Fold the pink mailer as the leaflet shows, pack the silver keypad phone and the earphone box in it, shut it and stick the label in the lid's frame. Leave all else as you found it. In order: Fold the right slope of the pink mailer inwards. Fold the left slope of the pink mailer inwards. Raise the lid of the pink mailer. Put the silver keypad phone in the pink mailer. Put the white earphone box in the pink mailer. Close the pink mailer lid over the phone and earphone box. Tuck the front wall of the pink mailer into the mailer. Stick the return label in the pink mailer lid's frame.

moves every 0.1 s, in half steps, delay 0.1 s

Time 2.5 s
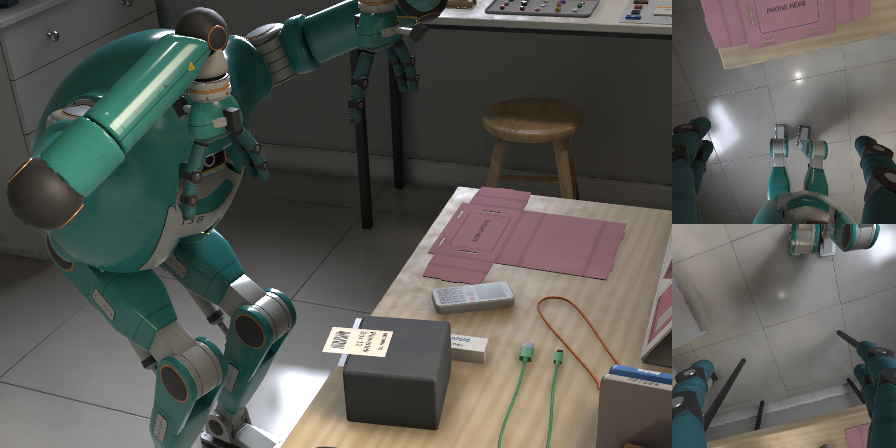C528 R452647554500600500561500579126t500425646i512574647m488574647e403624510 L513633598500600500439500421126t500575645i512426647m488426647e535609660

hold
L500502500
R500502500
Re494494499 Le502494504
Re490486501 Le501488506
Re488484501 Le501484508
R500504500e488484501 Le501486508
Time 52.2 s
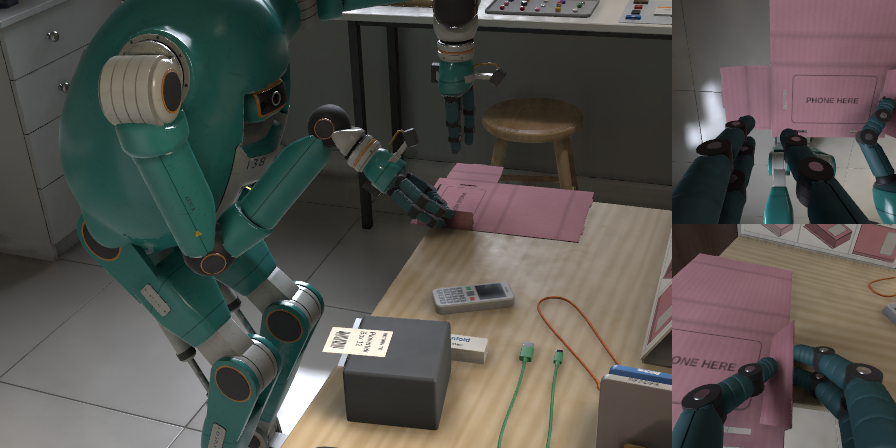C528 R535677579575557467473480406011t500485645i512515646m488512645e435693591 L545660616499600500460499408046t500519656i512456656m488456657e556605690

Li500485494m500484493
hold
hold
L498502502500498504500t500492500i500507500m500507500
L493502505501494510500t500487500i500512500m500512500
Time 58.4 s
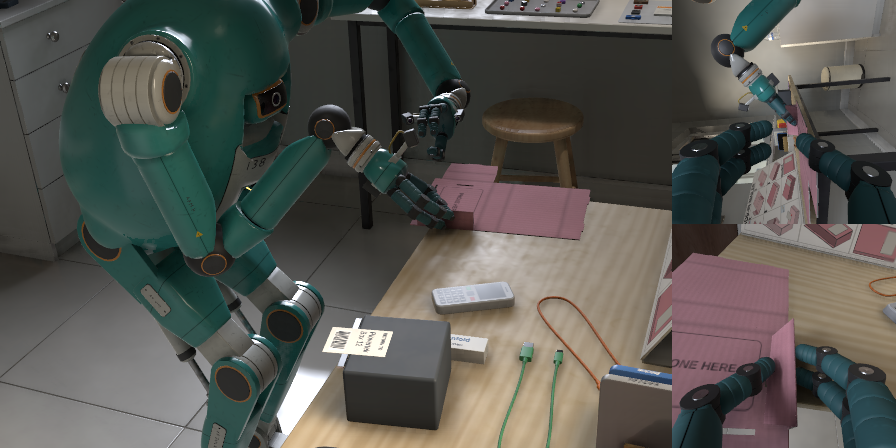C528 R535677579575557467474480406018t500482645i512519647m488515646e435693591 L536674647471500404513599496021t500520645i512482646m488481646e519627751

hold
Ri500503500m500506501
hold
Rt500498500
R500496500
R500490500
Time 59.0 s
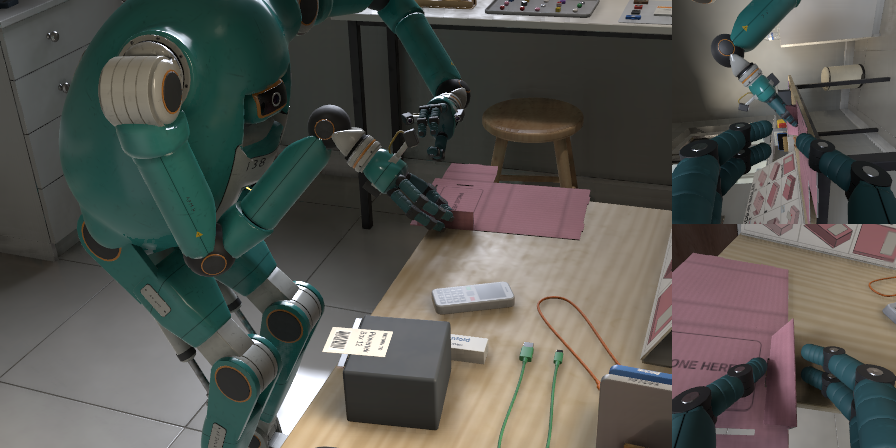C528 R535677579575557467474480406031t500475645i512524647m488523647e436693591 L536674647471500404513599496021t500520645i512482646m488481646e519627751

R500482500
R500474500
R498472496501498494500t500501500
R497476492503494486500
R493478489504490480500
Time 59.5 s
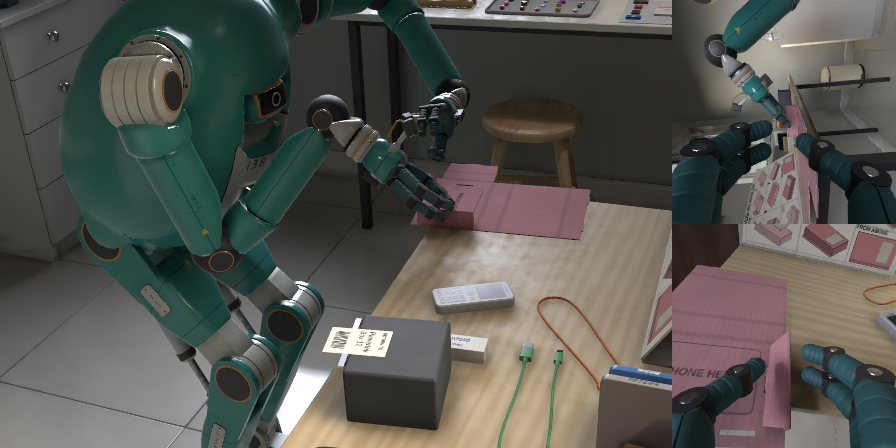C528 R535671578577555468474481405031t500475645i512524647m488523647e437693591 L536674647471500404513599496021t500520645i512482646m488481646e519627751

R493480489504488478500
R495482489506488479500
R495484491506490481500
R495488491504492484500
R499492494501494488500
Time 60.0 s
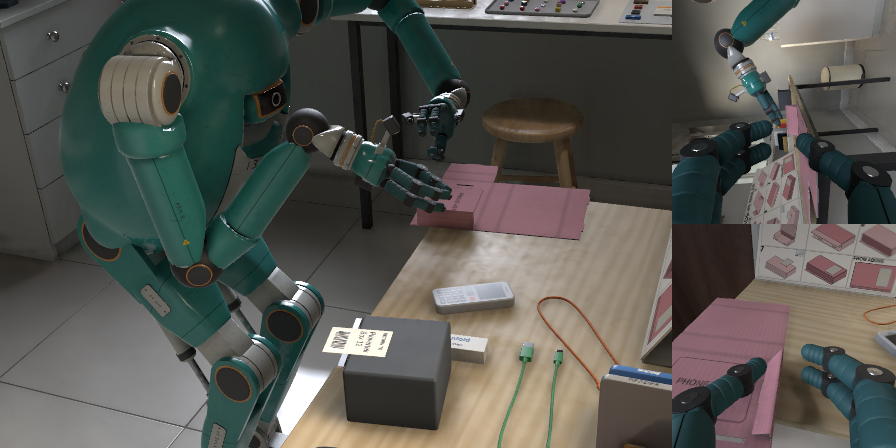C528 R533666576589541479481490402031t500475645i512524647m488523647e428695583 L536674647471500404513599496021t500520645i512482646m488481646e519627751

R500496498
hold
hold
hold
R500498500500500498500
R506492499496500496500
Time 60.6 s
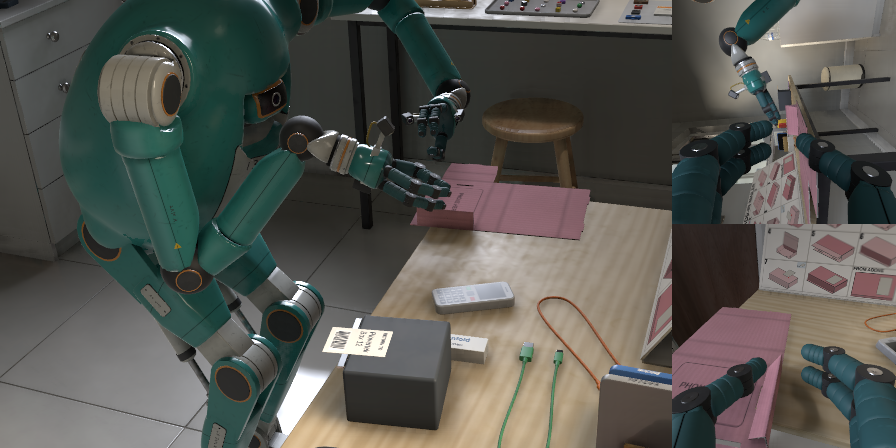C528 R533665575591537481483491402031t500475645i512524647m488523647e427696582 L536674647471500404513599496021t500520645i512482646m488481646e519627751

R514480498493498489500e507500477
R522468498488496481500e508500459
R528456501483496474500e514498447
R534442506479492468500e519496438
R535432512476488463500e524492426
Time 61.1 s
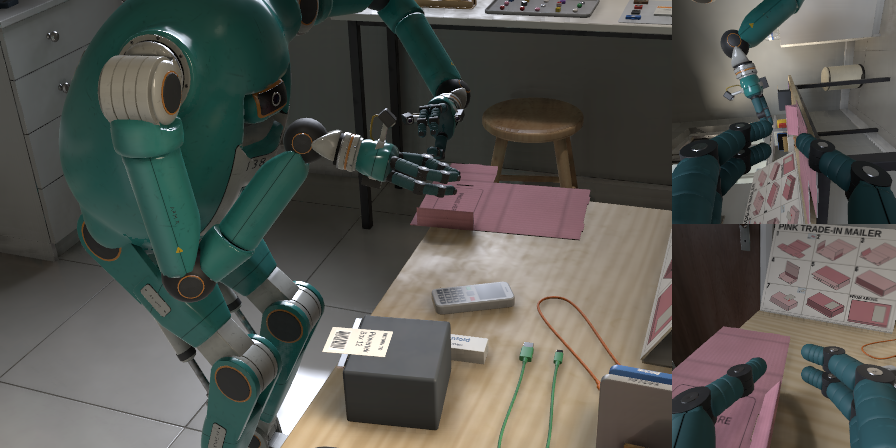C528 R539656575596519480483483403031t500475645i512524647m488523647e431695570 L536674647471500404513599496021t500520645i512482646m488481646e519627751

R532428522472484459500e527486414
R529424533469476454500e528478404
R523426545465470454500e531468399
R514436556462464458500e533456397
R505452563458458461500e531446395
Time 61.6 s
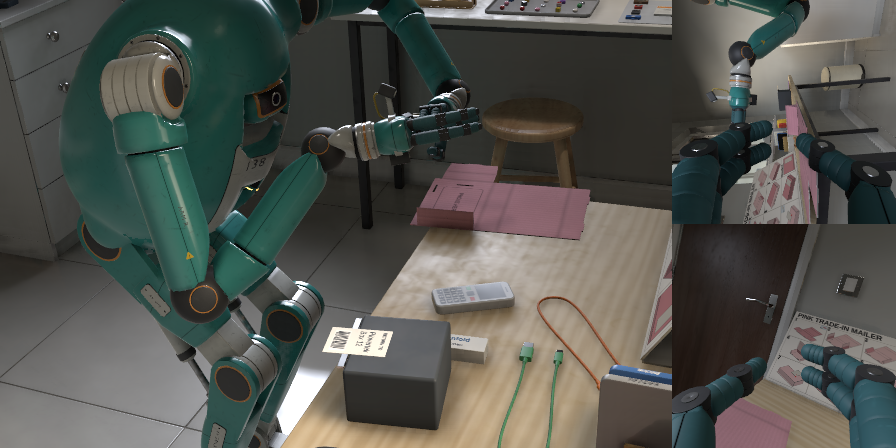C528 R547634585597476502492460409031t500475645i512524647m488523647e440688544 L536674647471500404513599496021t500520645i512482646m488481646e519627751

R497472566455454467500e531436395
R489496561452452475500e527428400
R484516551450452483500
R484536535449454492500
R484552516448458500500
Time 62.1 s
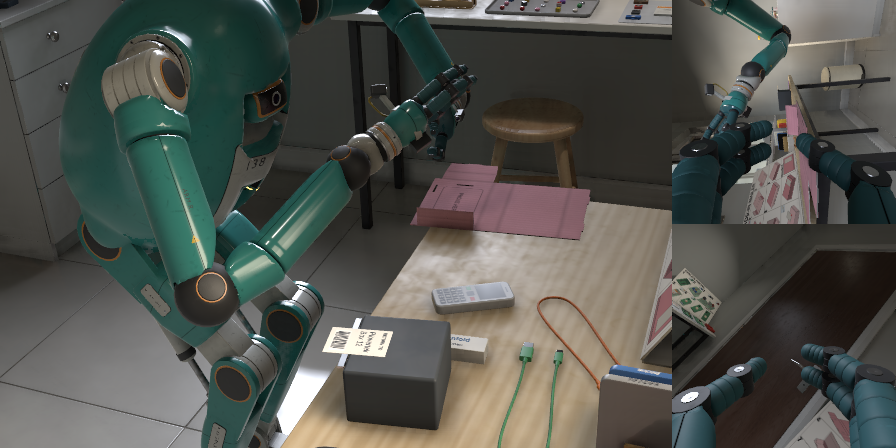C528 R545631601579465551511427432031t500475645i512524647m488523647e446673523 L536674647471500404513599496021t500520645i512482646m488481646e519627750

R485560494447464506500e510406429
R486564476451470511500
R488564464454478515500
R489554457460484516500
R491544455466488514500e495442471
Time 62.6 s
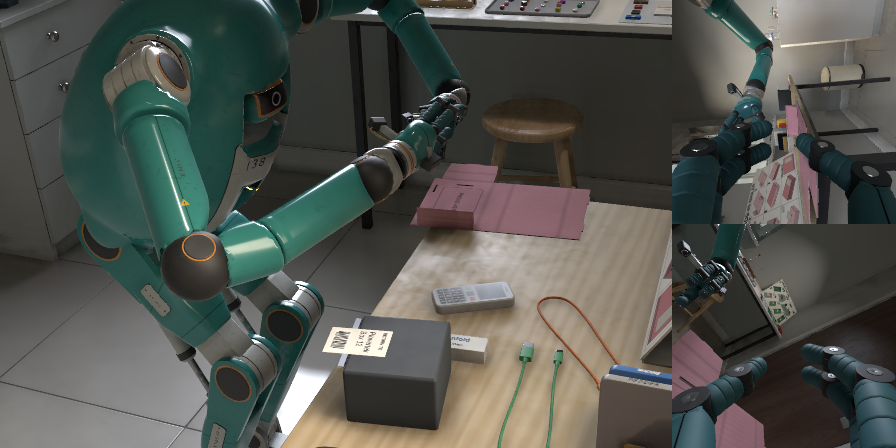C528 R540650598557506582533407483031t500475645i512524647m488523647e447646504 L536674647471500404513599496021t500520645i512482646m488481646e519627750

R494534459474492513500
R495524469481496510500
R496512481489498505500
R499504492496500502500
hold
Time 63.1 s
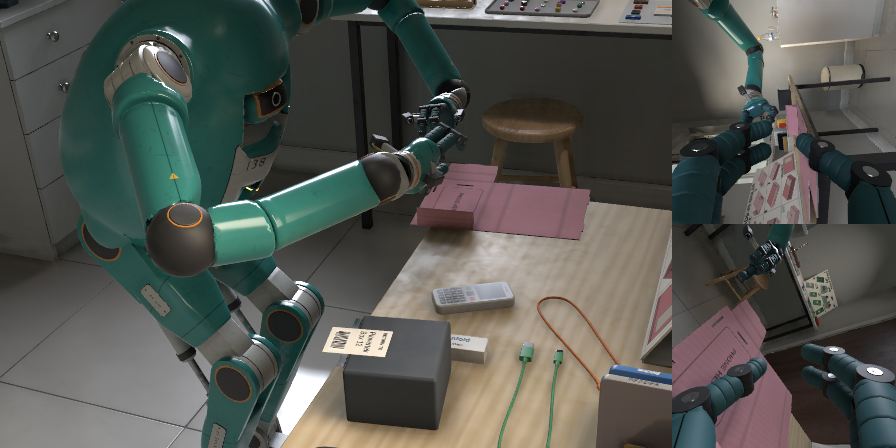C528 R538657590551525582542409502031t500475645i512524647m488523647e446639500 L536674647471500404513599496021t500520645i512482646m488481646e519627751

hold
hold
Rt500502501
Rt500517502i500498503m500498503
Rt500537499i500492507m500492507
Rt500553489i500487508m500487508
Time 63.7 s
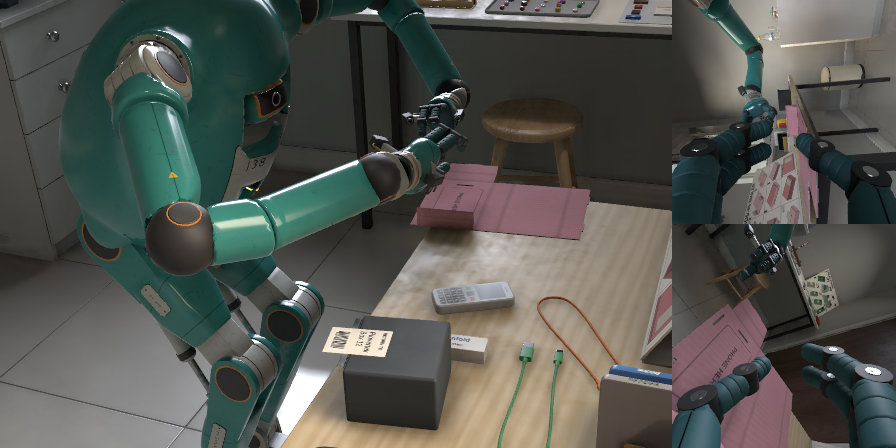C528 R538657589552526582542409502022t500484647i512524649m488523649e446638500 L536674647471500404513599496021t500520645i512482646m488481646e519627751

Rt500547485i500487505m500487505
hold
Rt500519488i500490499m500490499
Rt500515490i500490499m500490499
hold
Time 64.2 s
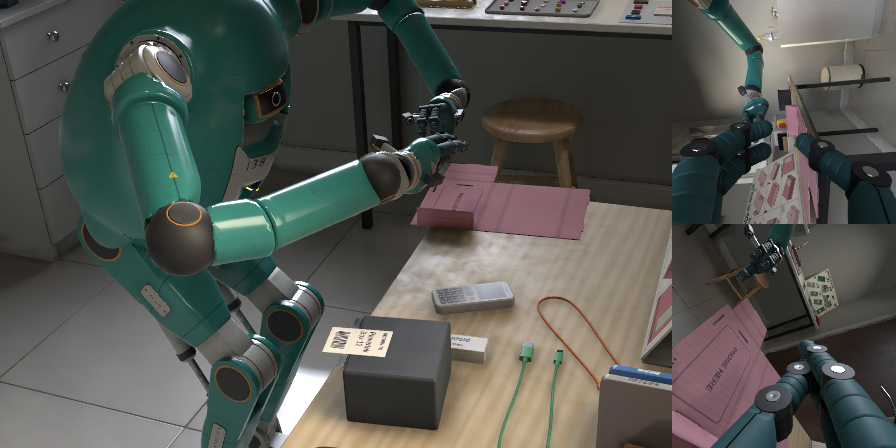C528 R538657589552526582542409502000t500521644i512523657m488523657e446638500 L536674647471500404513599496021t500520645i512482646m488481646e519627751

R500502500498498502500
R500504500492496501500i500490499
R502504500484492502500i500488498m500487498
R504506498475488503500i500487498
R506508499472486503500i500490498
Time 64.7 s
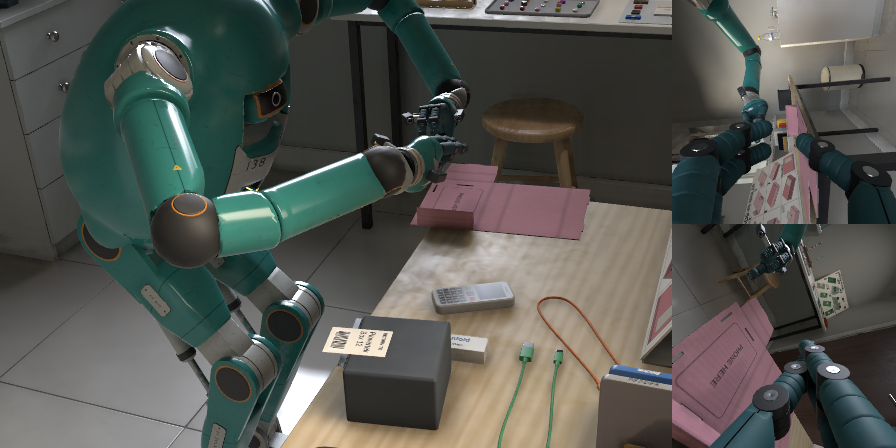C528 R538658590547534581543410512000t500519645i512522658m488522658e448636500 L536674647471500404513599496021t500520645i512482646m488481646e519627751

R506510501472486503500i500492499
R504510500471486505500i500493499
R506510499469486505500i500492499
R506510501469484505500i500492499
R506510501472484503500
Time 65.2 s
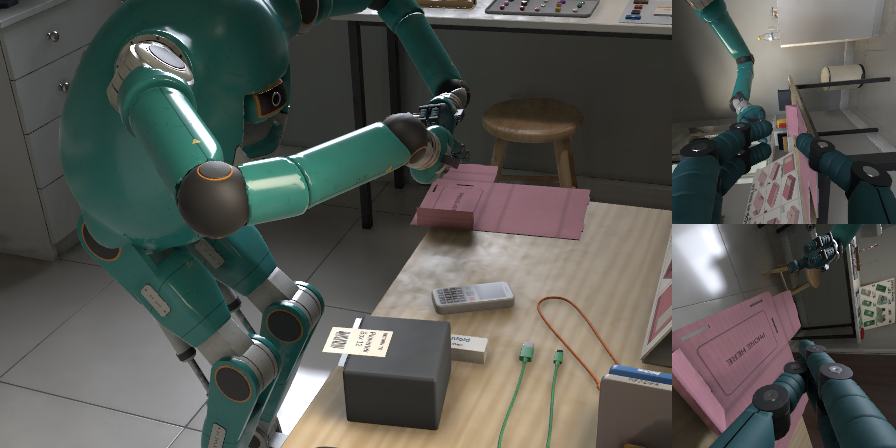C528 R540662589533559573541421545000t500519645i512522657m488522657e460625502 L536674647471500404513599496021t500520645i512482646m488481646e519627750

R506508501472486503500
R506508501471486505500
R506508501471486505500
R506508501470486503500
R506508501470486503500
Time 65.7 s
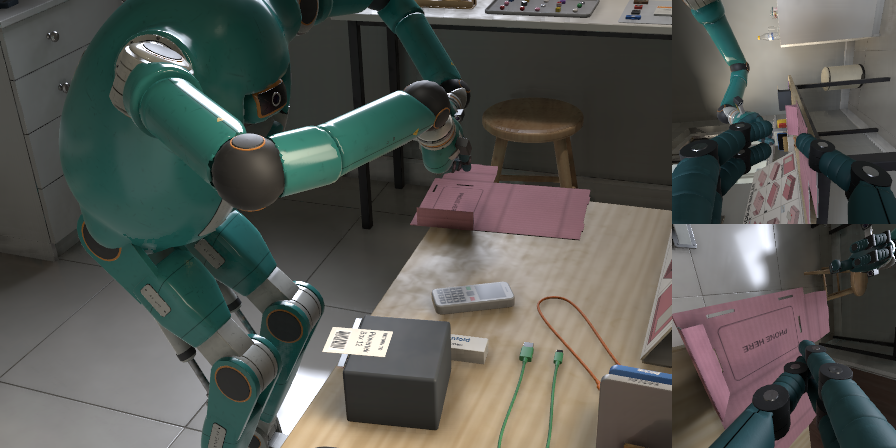C528 R541664589523577560536436568000t500519645i512522657m488522657e469620506 L536674647471500404513599496021t500520645i512482646m488481646e519627750

R504512502469486505500
R506520503473488505500e537476526
R504528504477492506500
R502534502479498504500
R502536502483500504500
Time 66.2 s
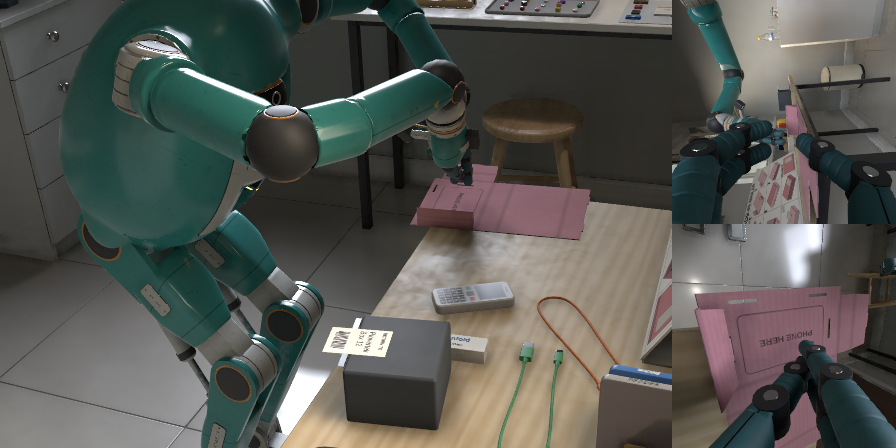C528 R542670589514590540530457585000t500519645i512522657m488522657e479614513 L536674647471500404513599496021t500520645i512482646m488481646e519627751

R502528500489500505500
R500520498492500503500
R500512500494500501500
R500504500
hold
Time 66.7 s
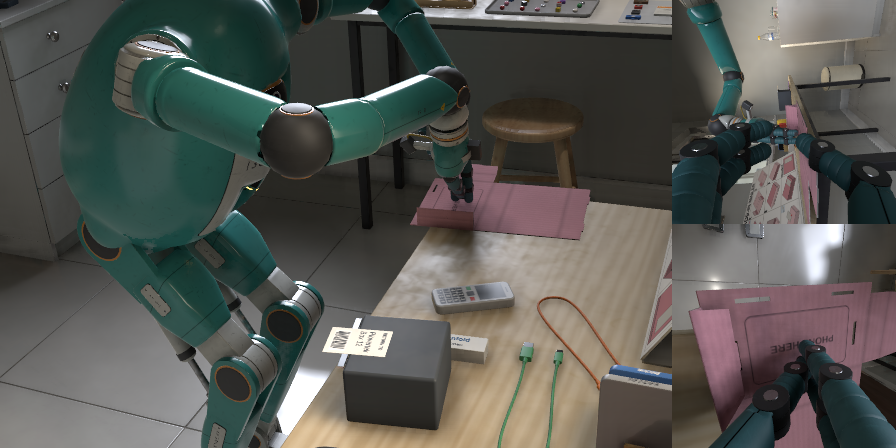C528 R542676589511594532532466589000t500519645i512522657m488522657e483615517 L536674647471500404513599496021t500520645i512482646m488481646e519627750

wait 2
R500502500
R498504502
R498506502
R500508500
R500508498
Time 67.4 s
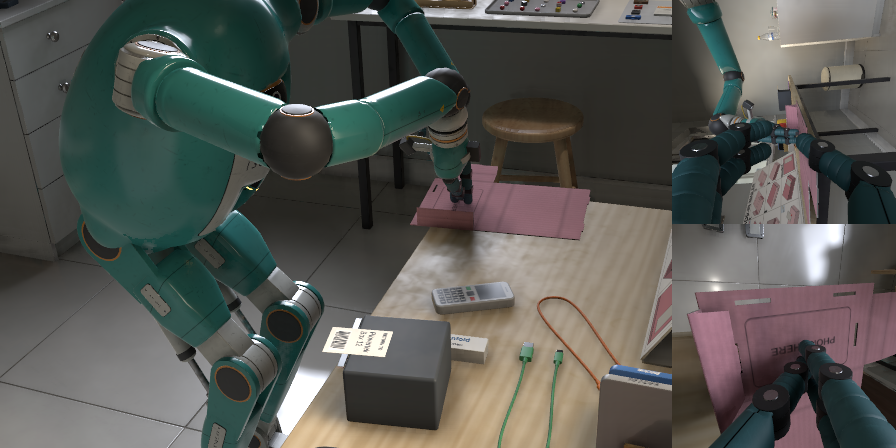C528 R542677589512594532532466588000t500519645i512522657m488522657e483616517 L536674647471500404513599496021t500520645i512482646m488481646e519627751

R500508500
R500508500
R500500500
hold
hold
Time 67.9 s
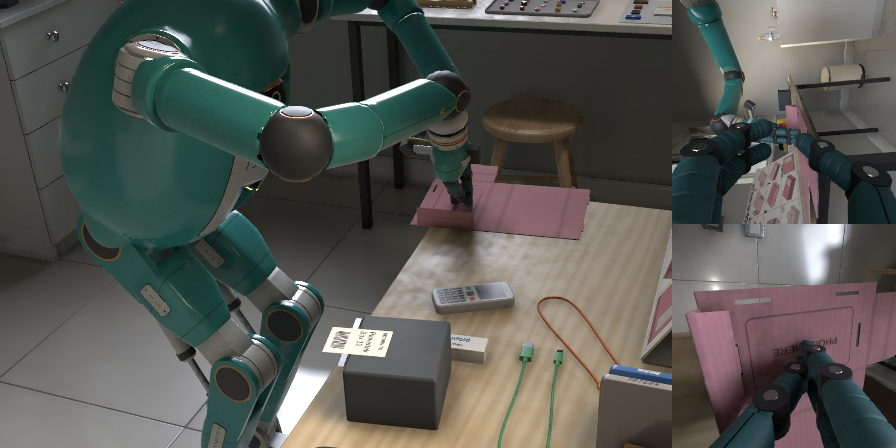C528 R542678589512594532532466588000t500519645i512522657m488522657e483616517 L536674647471500404513599496021t500520645i512482646m488481646e519627750

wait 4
R500504500
R500506500
R500508500
R500510500
R500510498
R502510496
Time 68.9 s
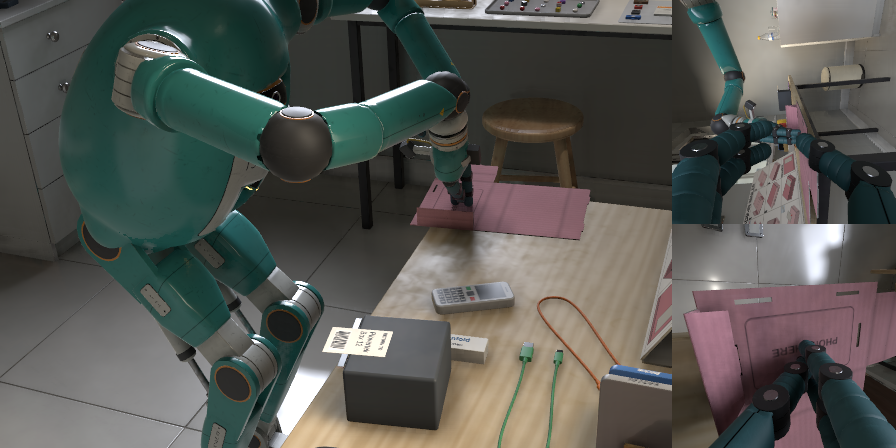C528 R542678589512594533531465588000t500519645i512522657m488522657e483616517 L536674647471500404513599496021t500520645i512482646m488481646e519627750

R507510495498504502500i500492499
R511512493498506502500
R515512492498506502500
R515510490498508502500i500492499
R515510490498508500500
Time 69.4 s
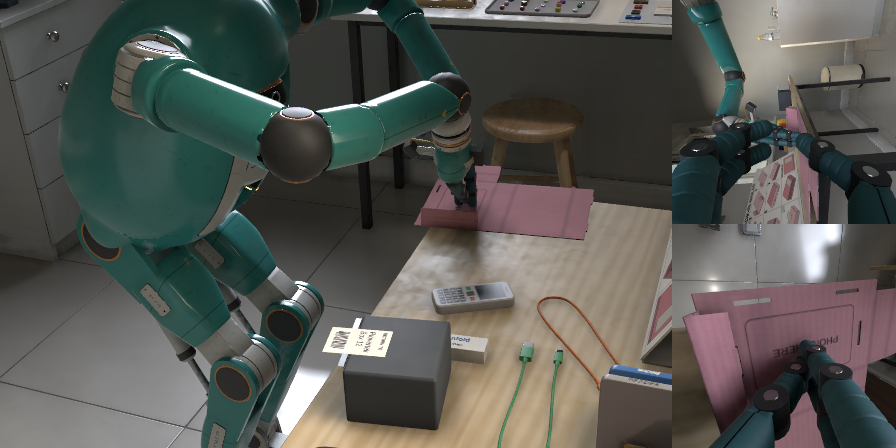C528 R544678588513594533534465587000t500520644i512523658m488522658e483617517 L536674647471500404513599496021t500520645i512482646m488481646e519627751

R515512490498506500500
R513512491498506502500
R511510493m500486498
Rm500484497
R505512494
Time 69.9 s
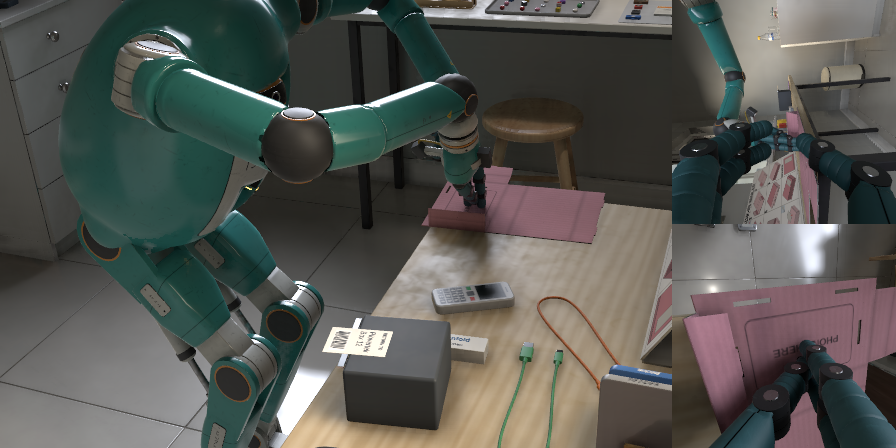C528 R547678587514594532538465586000t500520644i512523658m488523658e484617517 L536674647471500404513599496021t500520645i512482646m488481646e519627750

Rm500482497
Rm500487498
hold
Rm500489498
Rm500486498
L500500498500500502500
Rm500486498 L499498494497498508500
Rm500487498 L498494486492494517500
Rm500486498 L494490477489490527500
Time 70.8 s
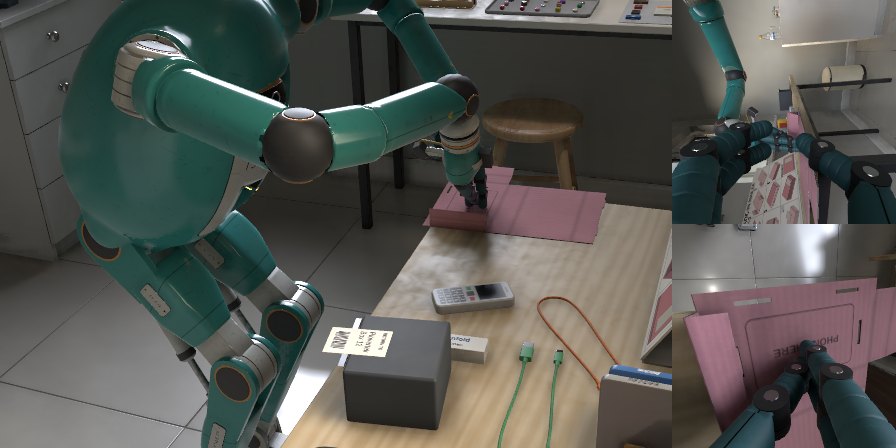C528 R547678587514593533538465586000t500520644i512523658m488523658e484617517 L535673646472497404509599495021t500520645i512482646m488481646e518629750

Rm500484497 L493486471484488538500
Rm500482497 L495482469479484550500
Rm500480496 L499482468475482562500
L501480468472482569500e458576496
Rm500487498 L507482473467482579500
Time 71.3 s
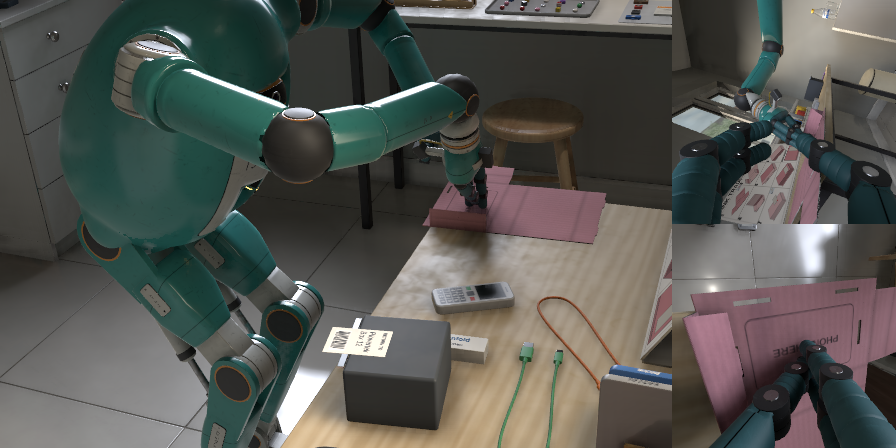C528 R547678587514593533538464586000t500520644i512523658m488522658e484617517 L535668638494470405466590474021t500520645i512482646m488481646e512645750

Rm500488498 L512486479465482585500
L518492486460484590500
L519502492456486594500e422582480
L519512496451488597500
Rm500487498 L518520502450490595500e409570470
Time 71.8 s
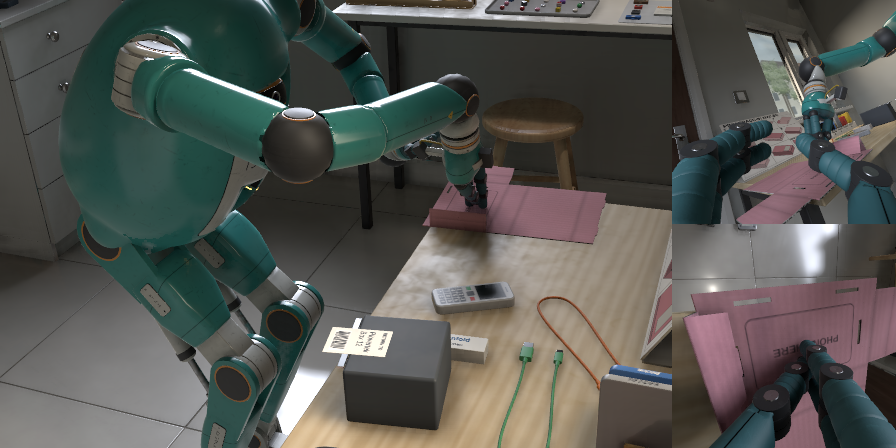C528 R547678587514593533538464586000t500520644i512523658m488523657e484617517 L540665634543452423421520443021t500520645i512482646m488481646e493667744

L513528505446490593500
L507532507444492587500e404552461
L503536506443492582500
L498536504444492576500e410536458
L494534501445494566500e416528457
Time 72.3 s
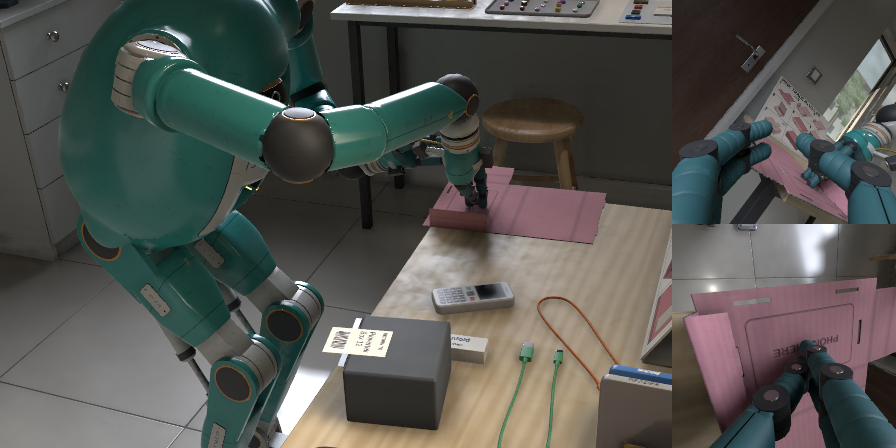C528 R547678587514593532538465586000t500520644i512523658m488523657e484617517 L543674636582473450448429453021t500520645i512482646m488481646e467680734

L492528501448494557500
L492524499455494547500e438512463
L492520499461494540500
L492514499469494531500e457504473
L494510497478496522500
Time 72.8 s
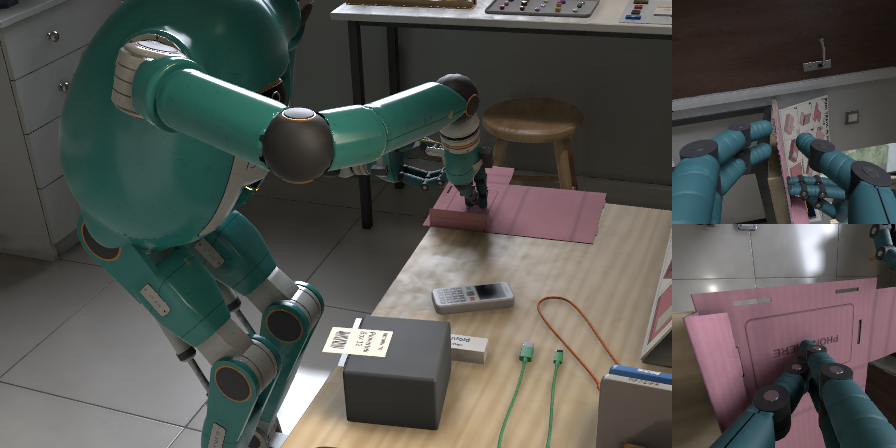C528 R547678587514593532538465586000t500520644i512523658m488523657e484617517 L541681637592494462489401489021t500520645i512482646m488481646e453683726

L498506498487498513500
L500502500
hold
hold
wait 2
L502502498
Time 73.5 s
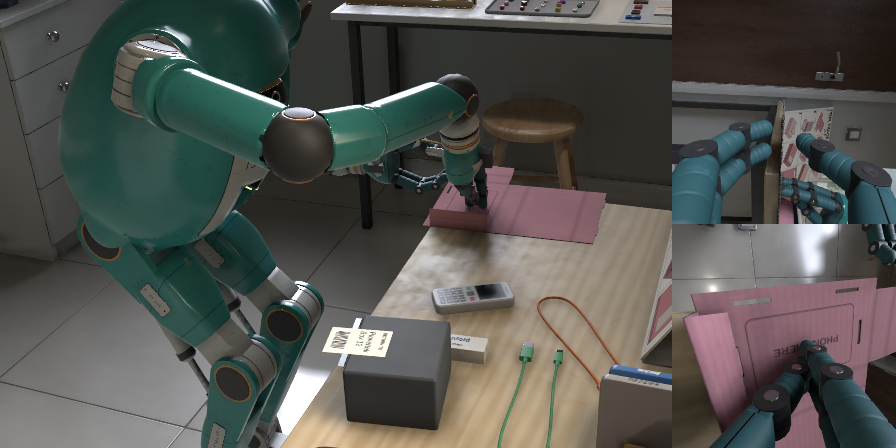C528 R547678587514593532538465586000t500520644i512523658m488523657e484617517 L540682637593500464499400500021t500520645i512482646m488481646e449684723

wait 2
L506500497
L513500493
L519500492
L523502492
L523502490
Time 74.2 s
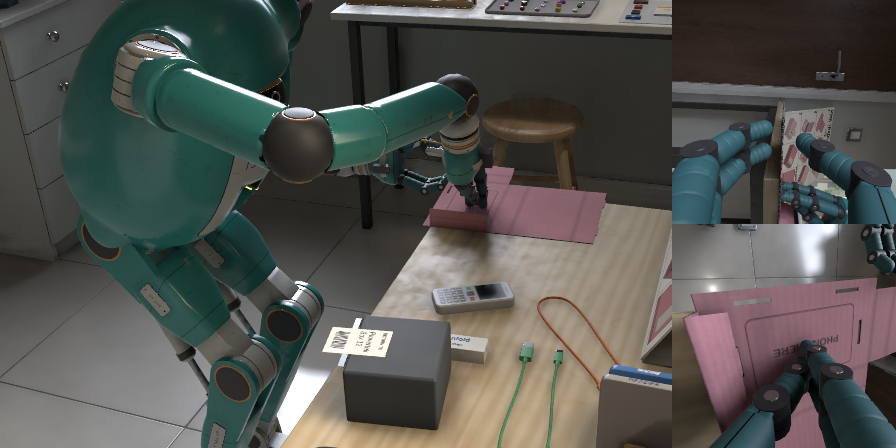C528 R547678587514593532538465586000t500520644i512523658m488523657e484617517 L543682635593499464499400500021t500520645i512482646m488481646e451685722

L521502490
L523502490500500502500
L525500493
L521498492
L517500494
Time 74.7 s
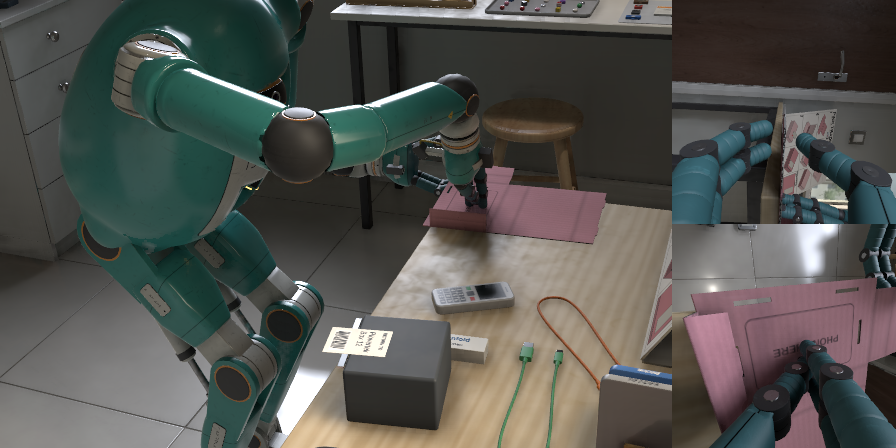C528 R547678587514593532538465586000t500520644i512523658m488523657e484617517 L549682633593500464500400500021t500520645i512482646m488481646e458688718

L513502495
L509500495
hold
L502502500
L502502500
hold
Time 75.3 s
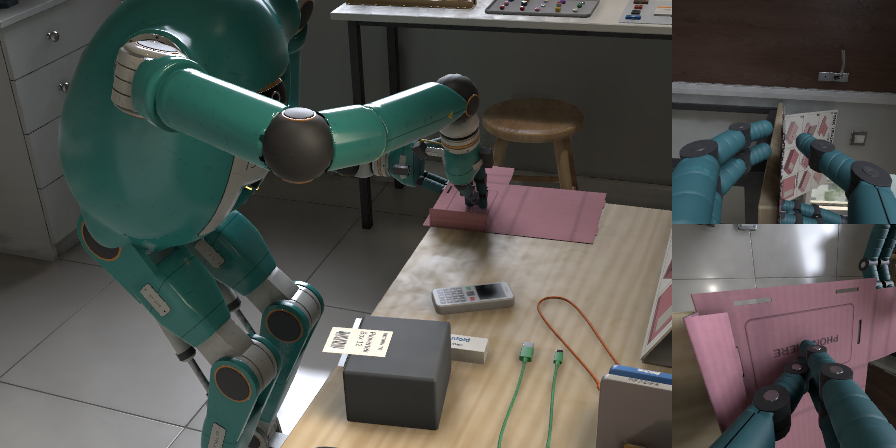C528 R547678587514593532538465586000t500520644i512523658m488523657e484617517 L551682632593500464500400500021t500520645i512482646m488481646e459689717

Lt500496500i500503500m500503500
Lt500495500i500504500m500504500
Lt500495500i500504500
Lt500495500i500504500m500504500
Lt500495500i500504500m500504500
Lt500495500i500504500m500504500
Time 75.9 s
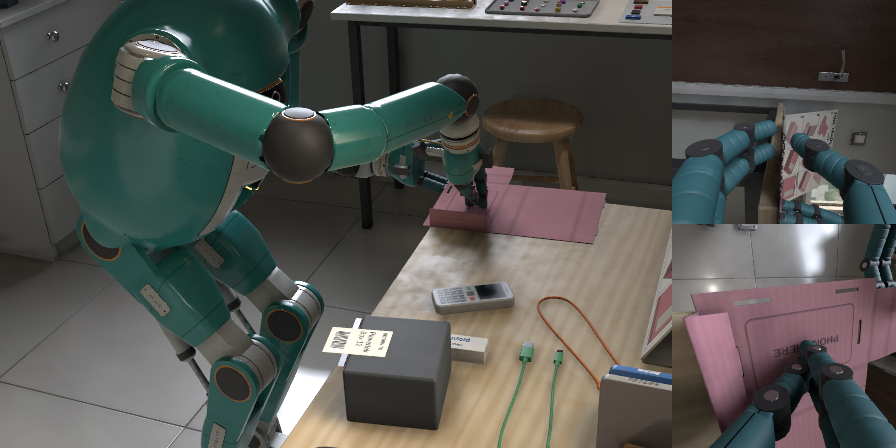C528 R547678587514593532538465586000t500520644i512523658m488523657e484617517 L551682632593500464500400500012t500514645i512486646m488485646e459689717

Lt500495500i500504500m500504500
Lt500495500i500504500m500504500
Lt500496500i500504500m500504500
Lt500499500i500505500m500504500
Li500499500m500502500
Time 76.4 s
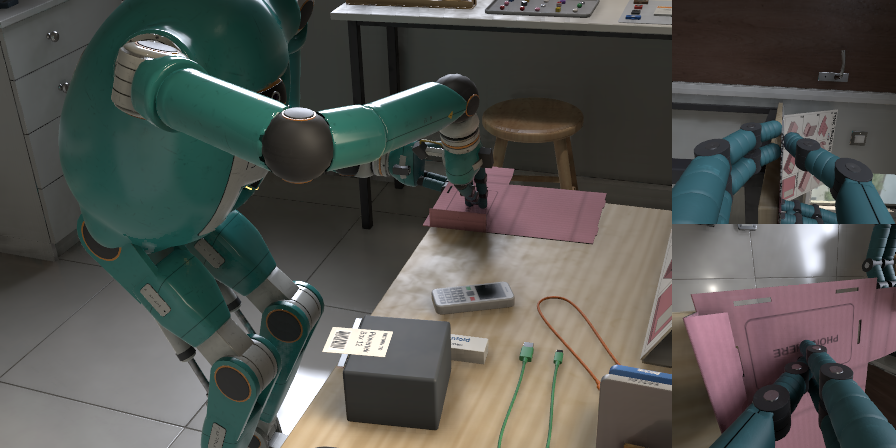C528 R547678587514593532538465586000t500520644i512523658m488523657e484617517 L551682632593500464500400500000t500507646i512490647m488490646e459689717

Lt500495498i500502499m500502499
Lt500491496i500504498m500504498
Lt500489495i500508497m500506497
hold
Lm500507497
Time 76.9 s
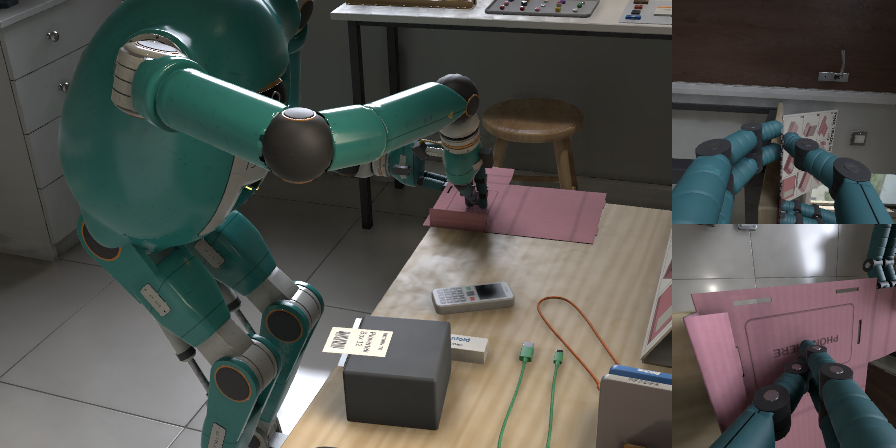C528 R547678587514593532538465586000t500520644i512523658m488523657e484617517 L551682632593500464500400500000t500506645i512491647m488492646e459689717

hold
hold
L500498500506500499500
L500494500513500495500
L500490498519500492500
L500488498525500489500
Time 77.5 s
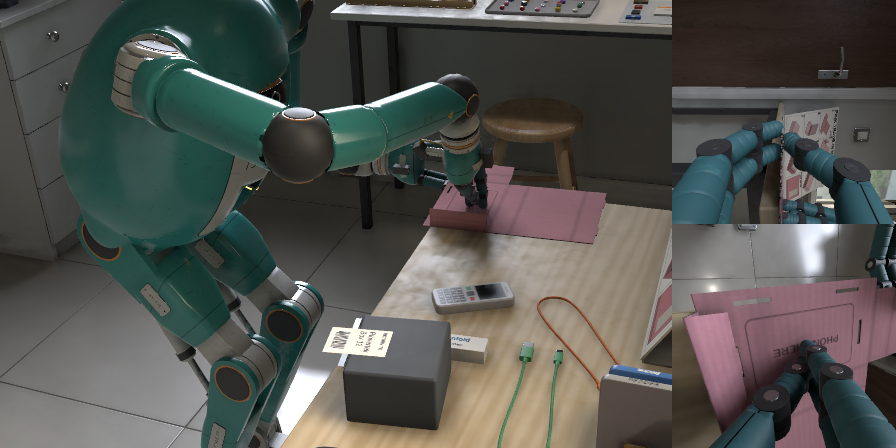C528 R547678587514593532538465586000t500520644i512523658m488523657e484617517 L551681632593500464497400491000t500506645i512491647m488492646e461689718

L500486496532500487500
L498484496534500488500
L498486496534500488500
L499486494534500488500t500492496m500506498
L497486494534500488500
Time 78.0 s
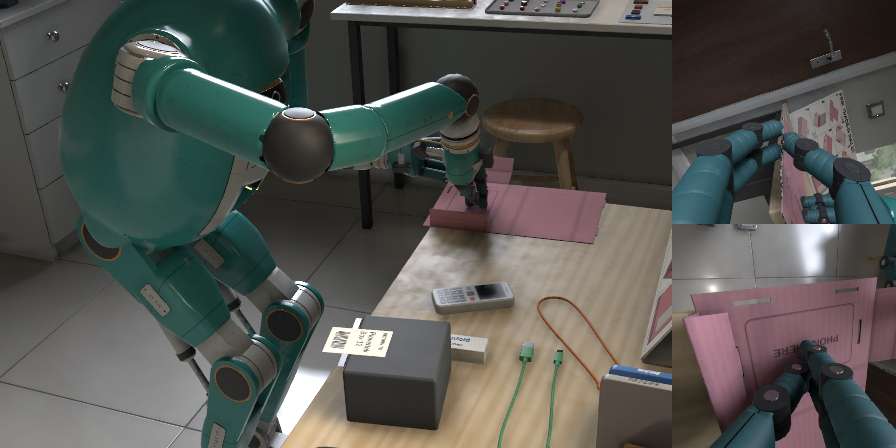C528 R547678586514593532538465586000t500520644i512523658m488523657e484617517 L551677631593500464486408464000t500506645i512491647m488492646e465689719

L497486492534500488500
L499488492532500487500
L497488492534502486500
L497488490534500486500
L497488488532500487500
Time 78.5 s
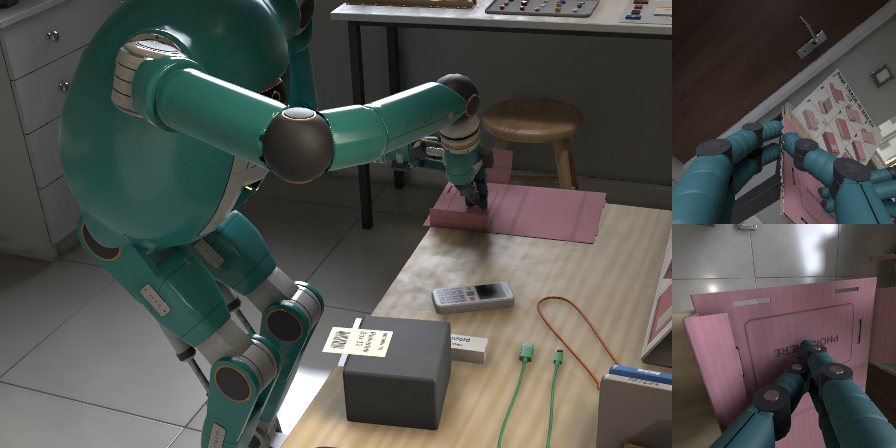C528 R547678586514593532538465586000t500520644i512523658m488523657e484617517 L550673629593500464474429434000t500506645i512491647m488491647e471689719

L495490487534500488500
L495492489534500488500
L495494487534500488500
L496494485534500488500
L496494483534500488500
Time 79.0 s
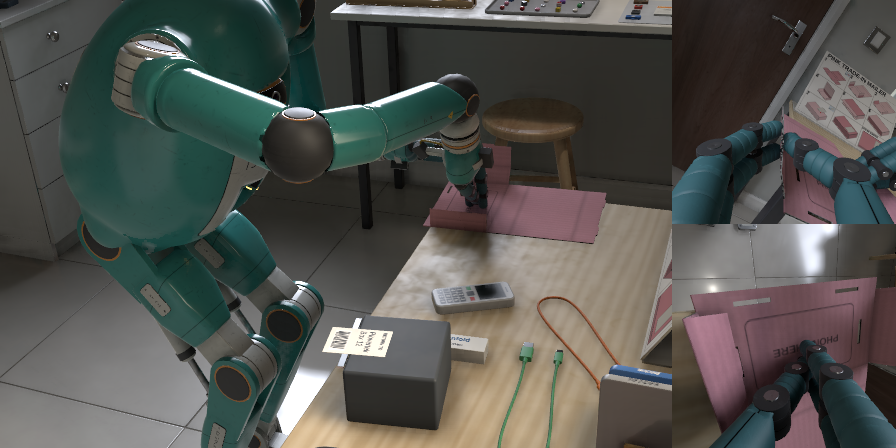C528 R547678586514594532538465586000t500520644i512523658m488523657e484617517 L549671626593500464468455417000t500506645i512491647m488491647e475689717

L496496483534500488500e525502491
R500512496498502502500 L496498483534500488500
L498498484534500488500
L498500486529502489500
L497500488525500491500
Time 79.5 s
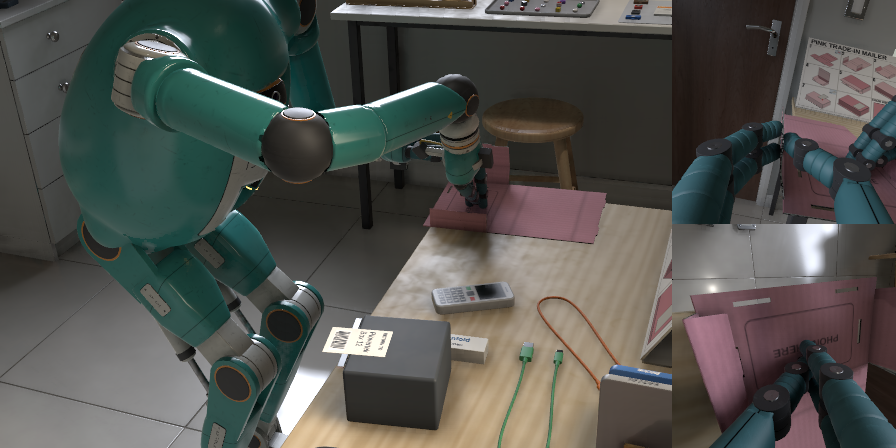C528 R547678586515593533538464585000t500520644i512523658m488523657e484617517 L547669622593500464464487407000t500506645i512491647m488491647e481690714

L497500490521500492500
L497500492519500494500
L499502494521500492500
L499502494523500490500
L499502494527500489500
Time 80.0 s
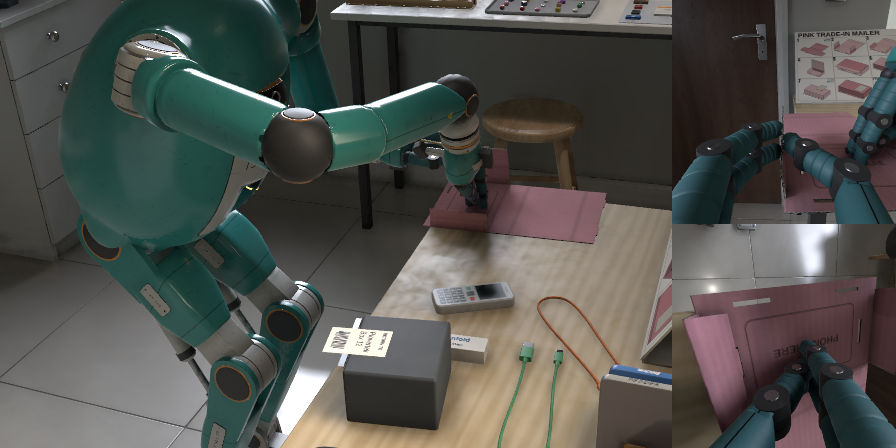C528 R547678586515593533538464585000t500520644i512523658m488523657e484617517 L547669619593500464464510407000t500506645i512491647m488491647e484690711

L499502494532500487500
L499502494534500488500
L499504494534500488500
L499504494534500488500e523498496
L499502494536500488500
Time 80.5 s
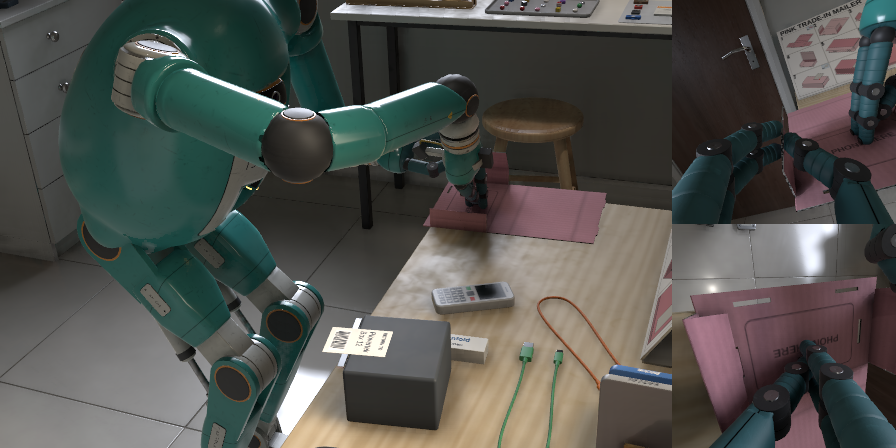C528 R547678586515593533538464585000t500520644i512523658m488523657e484617517 L546670618593499464468542415000t500506645i512491647m488492646e488690710

L499504494536500488500
L499504494534500488500
L500506496534502488500
L498506496533504490500
L498506496535504492500
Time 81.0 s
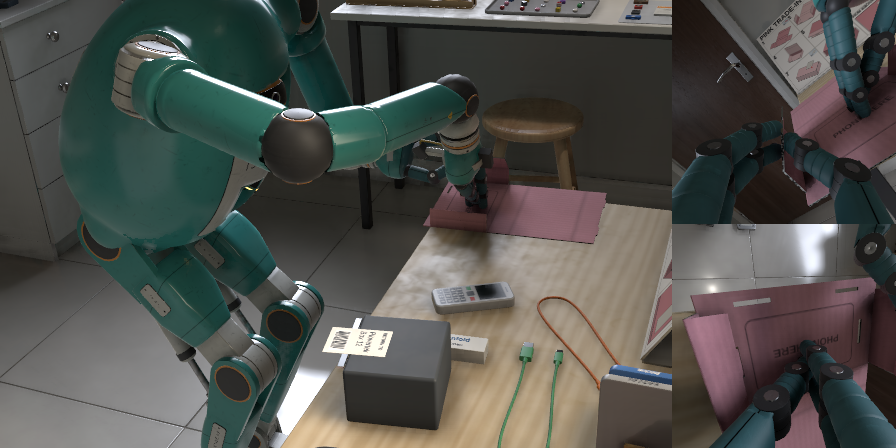C528 R547678586515593533538464585000t500520644i512523658m488523657e484617517 L545671616593500463474571434000t500506645i512491647m488492646e493689710

L498506496537504494500
L500506498536506498500
L500504498534508500500
L500504498534506500500
L498504496532506499500
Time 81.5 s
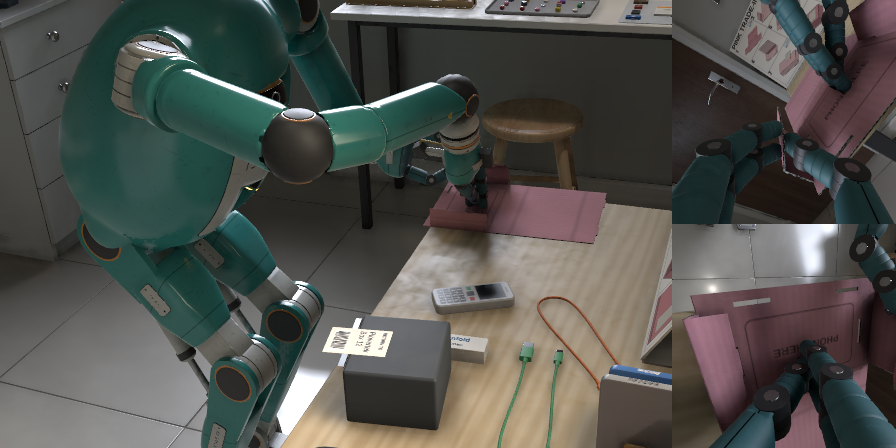C528 R547678586515593533538464585000t500520644i512523658m488523657e484617517 L545672615591510460474589463000t500506645i512491647m488492646e498688710

L500504496534506502500e527492489
L500504498534504502500
L500504498534502502500
L502504496534502502500
L502504498534502502500
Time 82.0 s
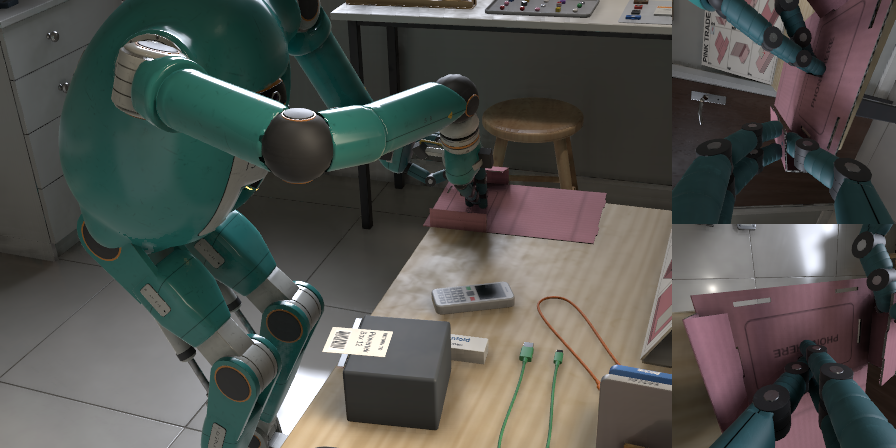C528 R547678586515593533538464585000t500520644i512523658m488523657e484617517 L545673615589523462473596495000t500507645i512491647m488492646e504686707

L502504498534500502500
L502504498534500502500e506506462
L502504496534498502500e488514459
L502502498534498502500e479516455
L502502498534498502500e479514455
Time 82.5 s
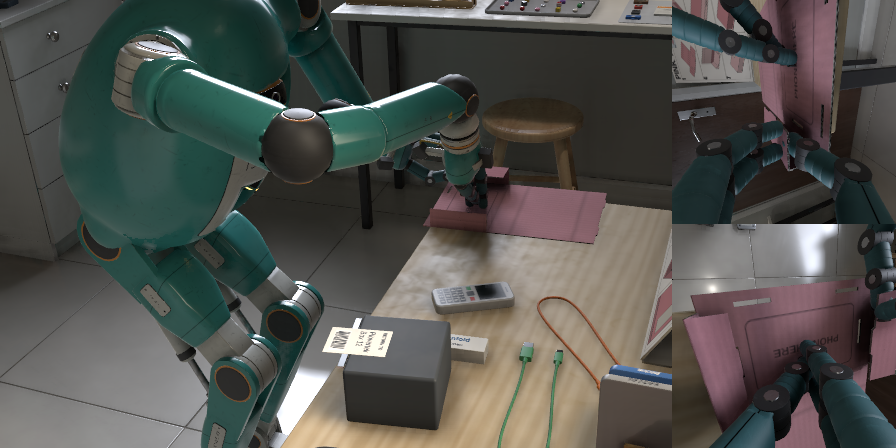C528 R547678586515593532538464585000t500520644i512523658m488523657e484617517 L545674614589536471471592526000t500508646i512491647m488492646e506688697

L502504498534496500500e478512457
L502504498534496498500e476512461
L502506500531496495500e475512469
L500506500527498495500e477510475
L500504498525498495500
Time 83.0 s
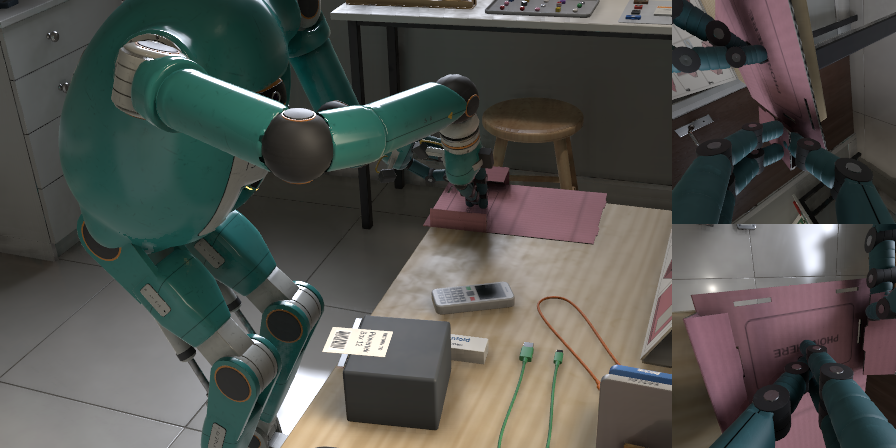C528 R547678586515593533538464585000t500520644i512524658m488523657e484617517 L545676615591540487473580554000t500508646i512491646m488493646e499691686

L500502500519498496500
L500500500510498499500
hold
hold
Lt500492497i500505498m500502499
Lt500497499i500502499m500501499
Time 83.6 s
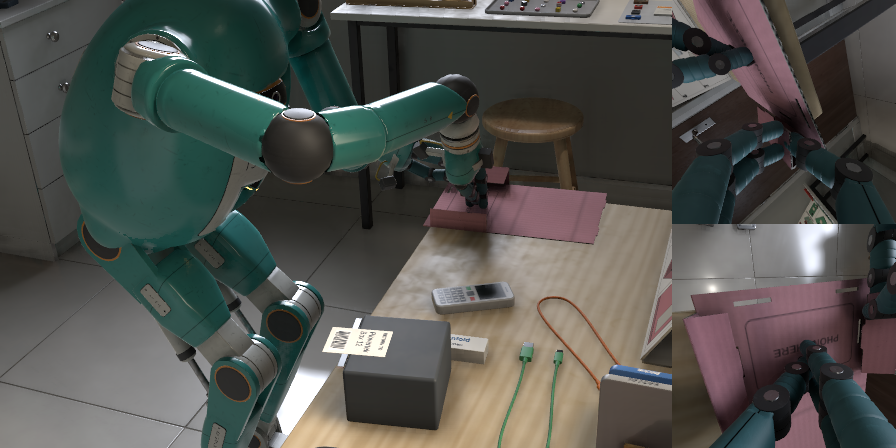C528 R547678586515593533538464585000t500520644i512524658m488523657e484617517 L545676615591540491473575560000t500509646i512491647m488493646e499691683

Lt500501500i500499500m500499500
Lt500502499i500498500m500498500
Lt500502499i500497500m500497500
Li500498500
Lt500501500m500499500
